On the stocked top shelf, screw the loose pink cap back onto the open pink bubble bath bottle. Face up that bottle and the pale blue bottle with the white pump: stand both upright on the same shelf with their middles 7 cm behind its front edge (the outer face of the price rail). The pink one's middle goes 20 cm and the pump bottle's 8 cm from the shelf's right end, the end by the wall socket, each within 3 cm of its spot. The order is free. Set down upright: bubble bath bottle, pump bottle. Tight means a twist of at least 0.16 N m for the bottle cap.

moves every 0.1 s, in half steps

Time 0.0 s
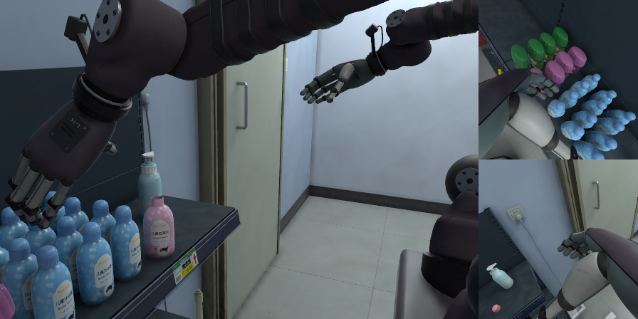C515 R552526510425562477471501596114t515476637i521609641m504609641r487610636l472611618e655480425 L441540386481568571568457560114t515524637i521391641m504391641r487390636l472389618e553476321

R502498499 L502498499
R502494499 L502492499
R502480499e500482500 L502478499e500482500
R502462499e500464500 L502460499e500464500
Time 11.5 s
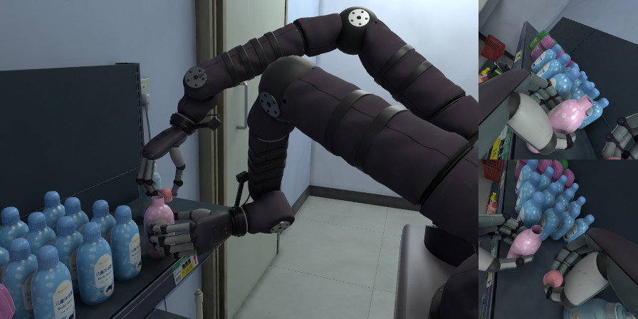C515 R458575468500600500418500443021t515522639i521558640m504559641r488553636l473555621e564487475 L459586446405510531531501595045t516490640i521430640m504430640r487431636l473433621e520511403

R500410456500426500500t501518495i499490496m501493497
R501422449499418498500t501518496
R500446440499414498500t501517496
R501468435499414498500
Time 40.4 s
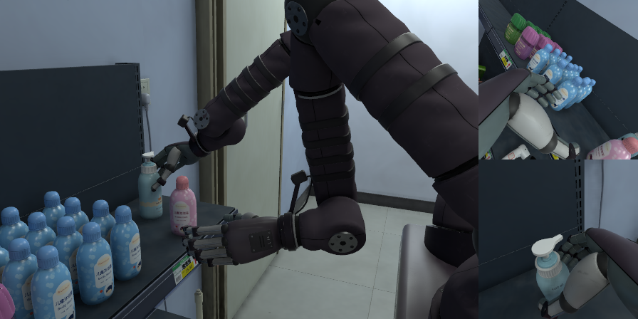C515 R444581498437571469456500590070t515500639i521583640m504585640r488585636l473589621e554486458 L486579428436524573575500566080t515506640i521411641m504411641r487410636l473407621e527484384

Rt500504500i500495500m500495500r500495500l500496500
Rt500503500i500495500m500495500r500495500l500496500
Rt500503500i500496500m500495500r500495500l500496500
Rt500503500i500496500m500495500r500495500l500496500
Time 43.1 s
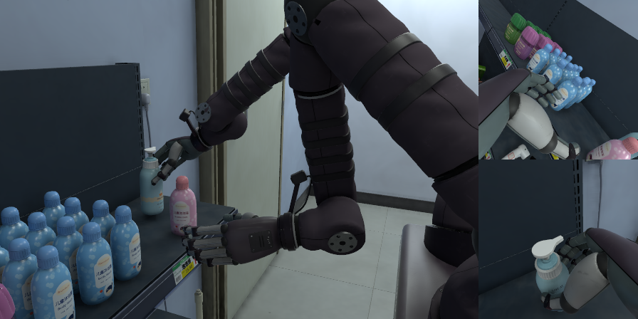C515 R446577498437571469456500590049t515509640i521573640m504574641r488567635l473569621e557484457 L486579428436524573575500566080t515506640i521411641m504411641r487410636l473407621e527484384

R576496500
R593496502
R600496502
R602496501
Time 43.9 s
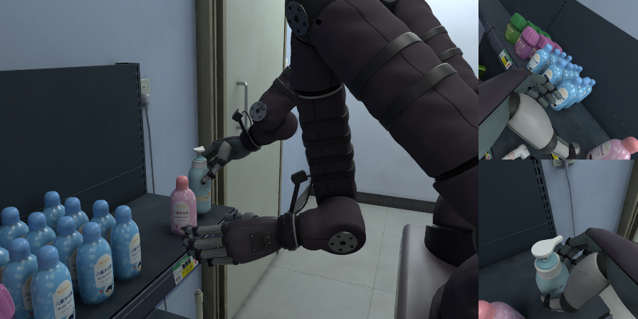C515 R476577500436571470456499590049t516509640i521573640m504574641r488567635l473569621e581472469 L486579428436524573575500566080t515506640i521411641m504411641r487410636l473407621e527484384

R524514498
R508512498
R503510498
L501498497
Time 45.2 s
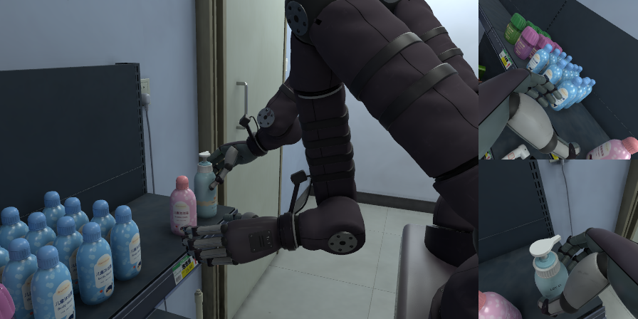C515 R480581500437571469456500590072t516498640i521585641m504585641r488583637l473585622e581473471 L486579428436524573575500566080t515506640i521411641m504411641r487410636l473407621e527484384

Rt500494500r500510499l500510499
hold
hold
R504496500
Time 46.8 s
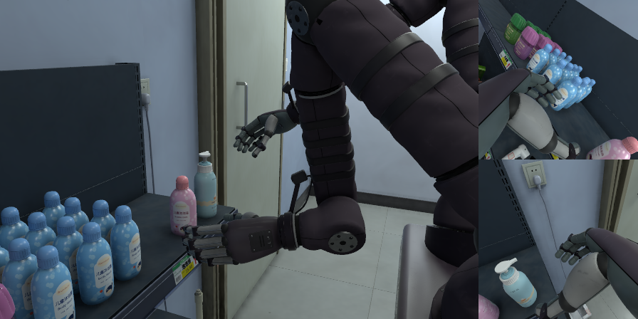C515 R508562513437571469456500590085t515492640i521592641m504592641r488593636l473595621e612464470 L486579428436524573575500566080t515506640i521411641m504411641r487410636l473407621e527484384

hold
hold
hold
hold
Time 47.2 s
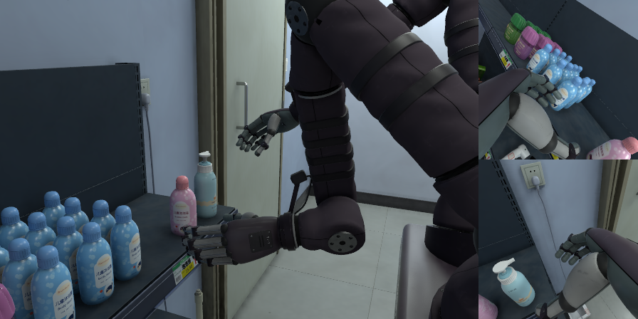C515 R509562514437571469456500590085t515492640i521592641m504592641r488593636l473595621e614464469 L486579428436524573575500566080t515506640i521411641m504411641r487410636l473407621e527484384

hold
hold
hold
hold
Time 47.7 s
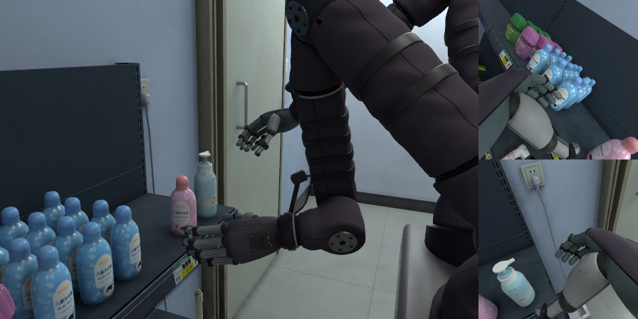C515 R509562514437571469456500590085t515492640i521592641m504592641r488593636l473595621e614464469 L486579428436524573575500566080t515506640i521411641m504411641r487410636l473407621e527484384

done
